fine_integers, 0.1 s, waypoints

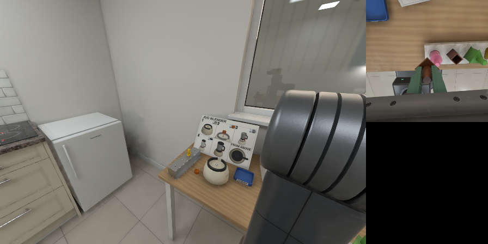R 427 -114 231, 0 1 -100, 7 -100 -1, 17. Base. Camera -94 54 595, 76 54 -37, 58 -81 0
42727,-11407,23132,-31293,-1040,11,1655,0,0,0

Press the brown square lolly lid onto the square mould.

40969,-18070,22146,-31391,-1474,-42,0,-10,77,0
